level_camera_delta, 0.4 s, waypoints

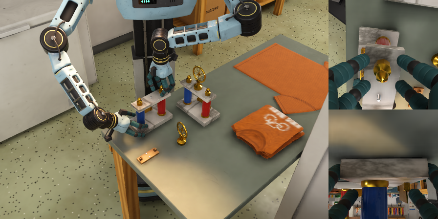R -112 954 963, 60 62 51, -64 0 77, 91, tips 19 -52 131, 19 55 131, -19 42 132, -19 -41 132. L -13 826 1031, 0 100 0, 73 0 -68, 32, tips 18 24 131, 19 -24 131, -19 -24 131, -19 24 131. Base. Camera 985, 0 67 74, 100 0 0

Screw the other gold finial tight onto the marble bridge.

R501500500500500500484t500517500i500473500m500488499r500511499 L492502488500482500497t500498500i500502500m500501500r500499500 B500500500
